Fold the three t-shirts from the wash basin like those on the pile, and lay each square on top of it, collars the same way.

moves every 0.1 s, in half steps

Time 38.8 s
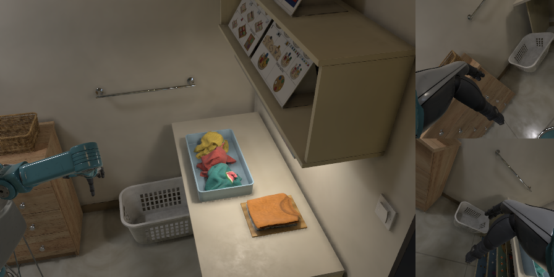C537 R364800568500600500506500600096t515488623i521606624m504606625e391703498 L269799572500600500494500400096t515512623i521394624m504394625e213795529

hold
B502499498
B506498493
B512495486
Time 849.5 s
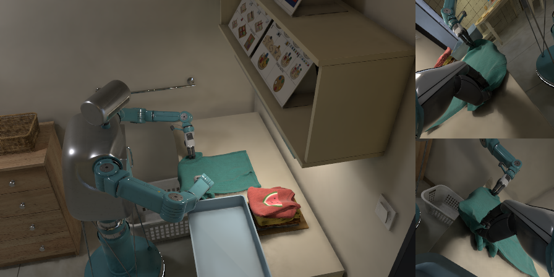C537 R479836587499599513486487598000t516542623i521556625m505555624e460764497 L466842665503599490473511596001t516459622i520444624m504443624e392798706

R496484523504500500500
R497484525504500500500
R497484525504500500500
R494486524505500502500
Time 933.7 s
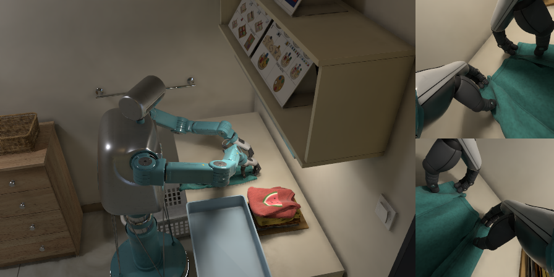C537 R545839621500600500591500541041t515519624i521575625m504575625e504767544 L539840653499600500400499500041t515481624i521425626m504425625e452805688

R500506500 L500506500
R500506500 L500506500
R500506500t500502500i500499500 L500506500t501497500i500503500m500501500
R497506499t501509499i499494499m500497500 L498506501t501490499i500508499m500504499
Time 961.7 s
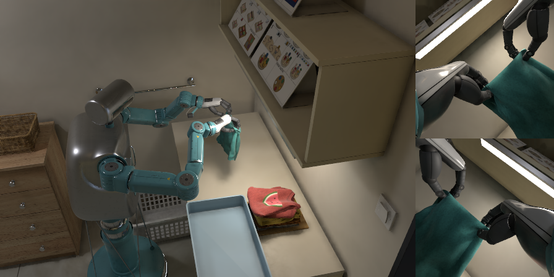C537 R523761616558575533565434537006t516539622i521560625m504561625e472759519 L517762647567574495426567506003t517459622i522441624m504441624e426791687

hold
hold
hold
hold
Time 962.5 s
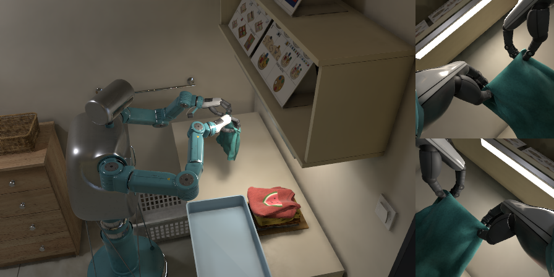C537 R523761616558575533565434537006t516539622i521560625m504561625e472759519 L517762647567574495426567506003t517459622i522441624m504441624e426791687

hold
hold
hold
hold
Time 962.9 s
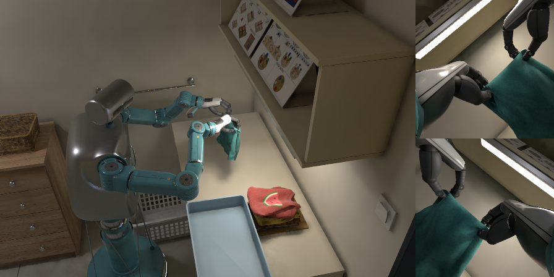C537 R523761616558575533565434537006t516539622i521560625m504561625e472759519 L517762647567574495426567506003t517459622i522441624m504441624e426791687

hold
hold
B501499500
B503493500
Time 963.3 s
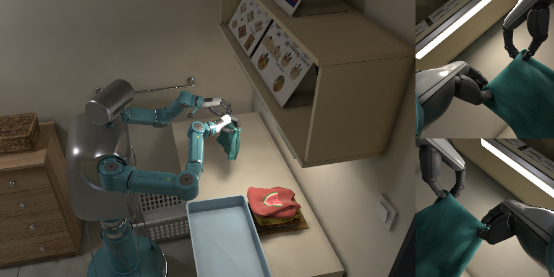C537 R524761616558575533565434537006t516539622i521560625m504561625e472759519 L517762647567574495426567506003t517459622i522441624m504441624e426791687

B506484500
B509474499
L502500495501500502500 B512465499
B515456499
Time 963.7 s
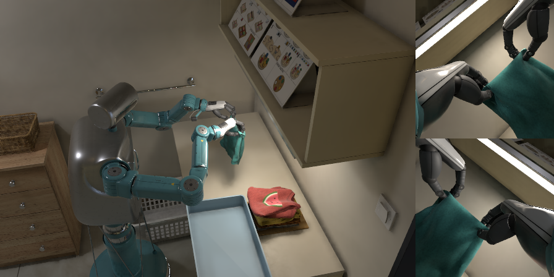C537 R529761606558575533565434537006t516539622i521560625m504561625e478759509 L523762638566575494426567506003t517459622i522441624m504441624e432791678

B518449499
B519444499
B521441499
B522439499
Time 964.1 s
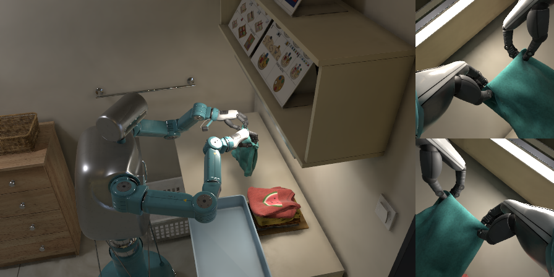C537 R543761584558575533565434537006t516539622i521560625m504561625e491759487 L536762615566575494425566507003t517459622i522441624m504441624e446791656

B522438499
B521438499
B520441499
B519446499
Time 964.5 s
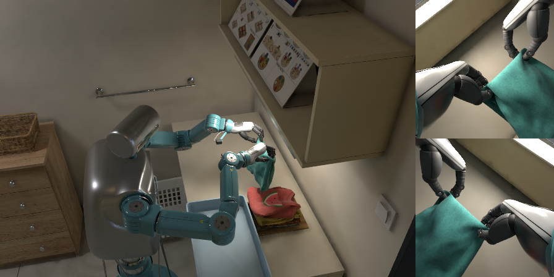C537 R558761558558575533565434537006t516539622i521560625m504561625e506759462 L552762590566575494425566507003t517459622i522441624m504441624e461791631

B517452499
B514458499
B511466499
B509475499
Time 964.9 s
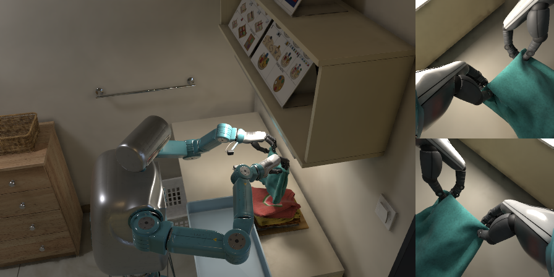C537 R568762542558575533565434537006t516539622i521560625m504561625e516759445 L561762574566575494425566507003t517459622i522441624m504441624e472791614

B506485500
L500500504
hold
hold
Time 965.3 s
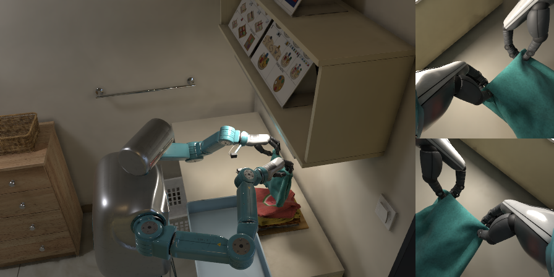C537 R571761537558575533565434537006t516539622i521560625m504561625e518759441 L564762569566575494425566507003t517459622i522441624m504441624e474791610

hold
hold
hold
hold
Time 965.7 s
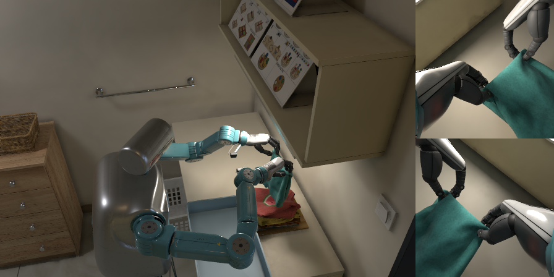C537 R571761537558575533565434537006t516539622i521560625m504561625e518759441 L564762569566575494425566507003t517459622i522441624m504441624e474791610

hold
hold
hold
hold
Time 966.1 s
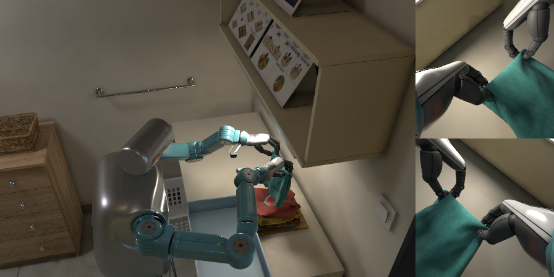C537 R571761537558575533565434537006t516539622i521560625m504561625e518759441 L564762569566575494425566507003t517459622i522441624m504441624e474791610

hold
hold
hold
hold
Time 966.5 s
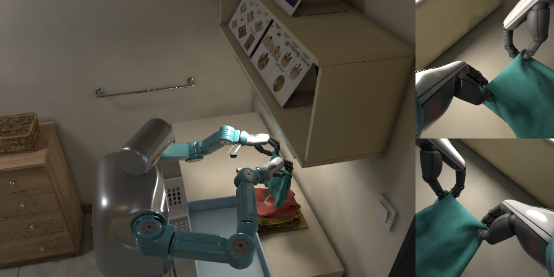C537 R571761537558575533565434537006t516539622i521560625m504561625e518759441 L564762569566575494425566507003t517459622i522441624m504441624e474791610

hold
hold
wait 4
R510502504502500495500 L510502504500500494500
R521504509505500491500 L521504509500500489500
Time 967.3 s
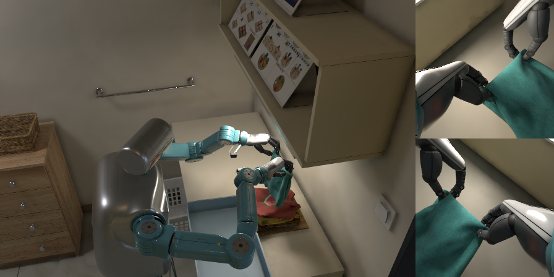C537 R571761538559574533564433536006t516539622i521560625m504561625e518760442 L565762569567574494427567507003t517459622i522441624m504441624e474791610

R525506509506500489500 L526506511499500487500
R525504507506500489500 L526504511499500487500
R525502507506502489500 L526502511498500486500
R525502509508500488500 L529502512498500486500
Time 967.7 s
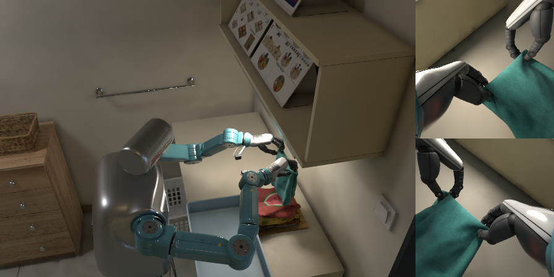C537 R577762540564568536559426533006t516539622i521560625m504561625e518763443 L571762571574567493433574507003t517459622i522441624m504441624e473793610

R527504508507500486500 L529504512497502488500
R527506508506500487500 L529502512497502488500
R527504508506502489500 L528502510498500486500
R527504508506500489500 L528506510498500486500
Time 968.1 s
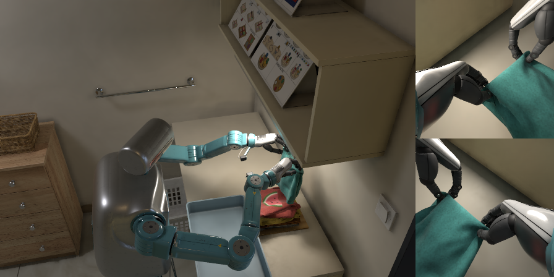C537 R583763542570560538553420529006t516540622i522560625m504561625e518768446 L577763574579560492440580506003t517459622i522441624m504441624e472795608

R527506508507500486500e498516512 L530510510498500486500
R528508506507500486500 L530512510498500486500
R529512508507500486500 L527514508500500483500
R529514508507500486500 L527512508500500483500
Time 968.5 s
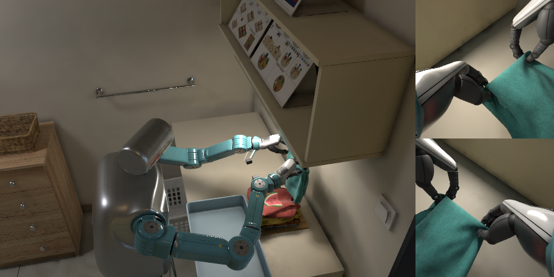C537 R589764543575552541545414525006t516540622i522560625m504561625e518772449 L583765576585551491449586506003t517459622i522441624m504441624e472798605

R529514508509500485500 L530512510498500484500
R530512510509500485500 L530514510498500484500
R530514510507500486500 L530514510498500484500
R526512511507500486500 L527510508498498486500
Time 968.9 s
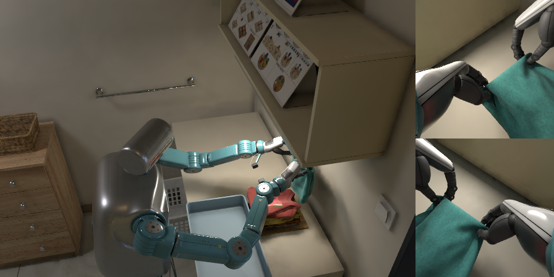C537 R595766545579543544537410521006t516540622i522560625m504561625e516778454 L589767577590542490458591505003t517458622i522441624m504441624e473800601

R516508507 L517506504
hold
L501498502499500498500
R500500500
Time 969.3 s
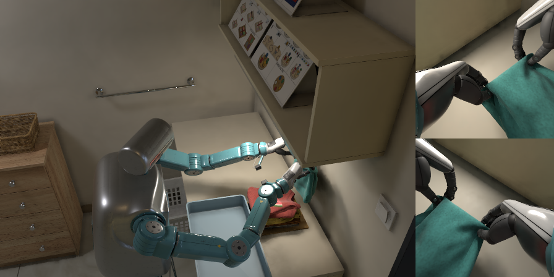C537 R597767546581538545533407518006t516540622i522560625m504561625e515781457 L592768578592537491463593504003t517458622i522441624m504441624e474800598

hold
hold
hold
hold
